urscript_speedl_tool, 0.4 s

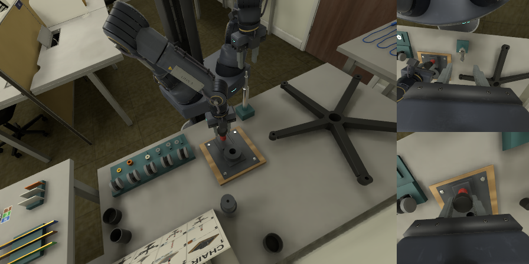R -13 642 453, 0 100 -1, 98 0 19, 43. L 111 439 623, 0 100 0, 91 0 41, 50. Base. Camera 1426, -15 80 58, 98 18 0

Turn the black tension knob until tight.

speedl(in_tool([0.000, 0.002, 0.000, -0.02, 0.01, 1.75]), a=5) # right
rq_move(163) # right
speedl(in_tool([0.000, 0.000, 0.000, 0.00, 0.00, 0.00]), a=5) # left
rq_move(139) # left
set_base([0.000, 0.000, 0.000])
